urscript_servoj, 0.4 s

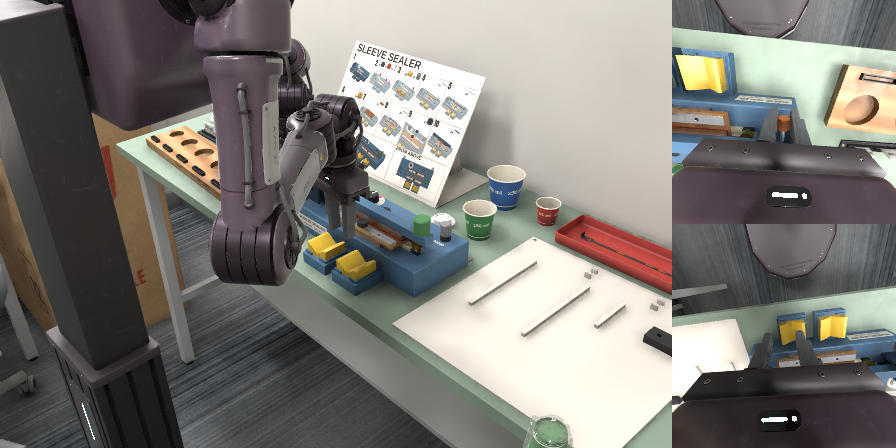R joints -16 13 -33 117 16 -96 25, 310 -96 143, 0 -1 -100, 10 99 -1, 33. L joints 54 35 -90 89 -67 -29 135, 400 135 89, -1 0 -100, 5 100 0, 17. Torso joints 947. Base. Camera -369 -870 779, 56 65 -52, 73 -68 -6
servoj([-0.2868, 0.2350, -0.5715, 2.0365, 0.2759, -1.6732, 0.4415]) # right
rq_move(179) # right
servoj([0.9371, 0.6035, -1.5661, 1.5532, -1.1727, -0.4982, 2.3630]) # left
rq_move(216) # left
set_torso([0.947])
set_base([0.000, 0.000, 0.0000])

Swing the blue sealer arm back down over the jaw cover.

servoj([0.9446, 0.5876, -1.5607, 1.5196, -1.1745, -0.4864, 2.3462]) # left
rq_move(255) # left
set_base([0.000, 0.000, -0.0001])
